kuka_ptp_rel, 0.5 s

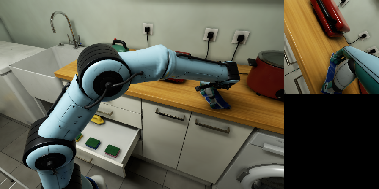R joints 90 13 22 75 42 50 -98, 358 -733 502, -6 -27 -96, 94 -33 3, 82, tips 16 5 148, 25 105 149, 5 106 149, -15 104 145, -33 105 130. Camera -63 -197 1000, 73 -29 -62, -38 -92 -2

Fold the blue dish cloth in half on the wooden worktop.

GRIP(96.9)
SET_thumb({thumb_x 0.8, thumb_y -3.9, thumb_z -0.1})
SET_index({index_x 0.4, index_y 2.9, index_z 0.4})
SET_middle({middle_x 0.0, middle_y 1.5, middle_z 0.0})
SET_ring({ring_x 0.0, ring_y 2.1, ring_z 0.4})
SET_little({little_x -0.1, little_y 2.5, little_z -1.0})
